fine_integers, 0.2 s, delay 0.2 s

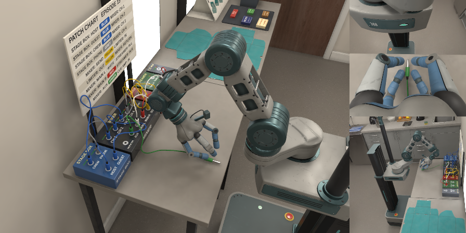R 341 112 910, -71 -1 -71, 49 71 -50, 31, tips 0 -25 157, 25 0 157, 0 25 157, -25 0 157. Base. Camera 215 845 1758, 24 -69 -68, -94 -35 2
34056,11157,91045,-9001,-22170,3831,3133,0,-2496,15737,2516,0,15732,0,2536,15739,-2517,0,15739,0,0,0

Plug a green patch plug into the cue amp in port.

34048,11076,90756,-9076,-22134,3832,3147,0,-2455,15757,2530,0,15732,0,2596,15755,-2557,0,15770,17,-1,0
